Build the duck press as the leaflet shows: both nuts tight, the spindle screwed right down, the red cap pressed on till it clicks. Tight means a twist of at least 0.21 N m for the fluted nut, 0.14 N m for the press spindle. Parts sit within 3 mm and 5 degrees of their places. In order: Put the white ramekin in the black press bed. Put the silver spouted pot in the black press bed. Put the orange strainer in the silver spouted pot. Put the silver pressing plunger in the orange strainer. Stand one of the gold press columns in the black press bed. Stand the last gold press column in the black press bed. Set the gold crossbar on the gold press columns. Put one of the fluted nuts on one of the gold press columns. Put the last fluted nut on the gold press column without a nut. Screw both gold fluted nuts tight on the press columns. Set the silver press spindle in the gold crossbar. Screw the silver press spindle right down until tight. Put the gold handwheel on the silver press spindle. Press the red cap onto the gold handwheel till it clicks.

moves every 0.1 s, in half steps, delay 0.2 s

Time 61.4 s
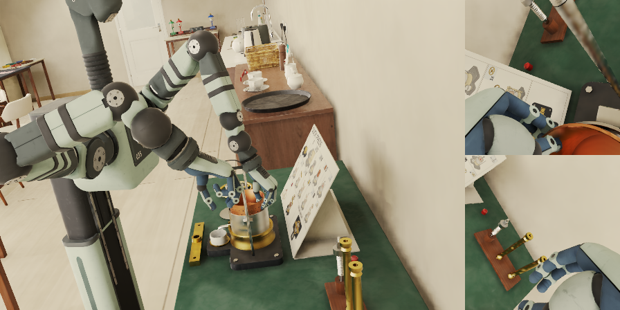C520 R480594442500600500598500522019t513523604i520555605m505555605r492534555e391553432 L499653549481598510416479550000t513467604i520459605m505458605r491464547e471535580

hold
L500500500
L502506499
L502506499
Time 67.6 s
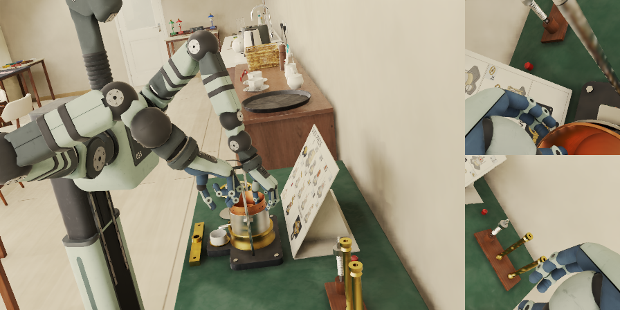C520 R480594442500600500598500522019t513523604i520555605m505555605r492534555e391553432 L499653549481598510416479550022t513478605i520443605m505444605r491465553e471535580

L498466501
L497452502
L497450502
L498460501
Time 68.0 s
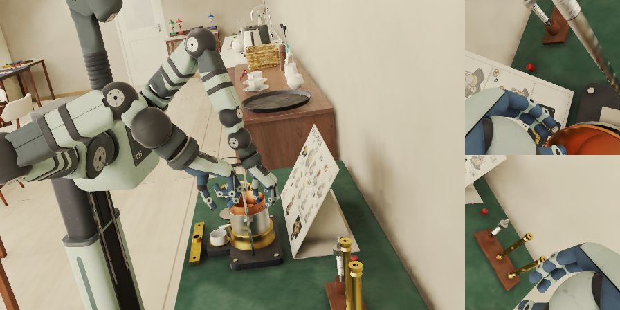C520 R480594442500600500598500522019t513523604i520555605m505555605r492534555e391553432 L499646549481598510416479550018t513476605i520445605m505445605r491466555e468530581

hold
hold
hold
hold
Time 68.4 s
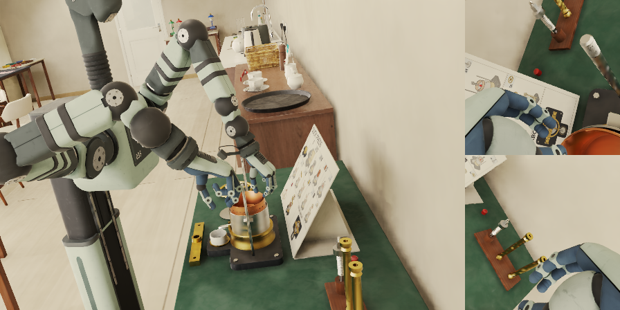C520 R480594442500600500598500522019t513523604i520555605m505555605r492534555e391553432 L499641549481598510416479550018t513476605i520446605m505446605r491466555e465527583

L502472521
L507444539
L513428554
L515424565
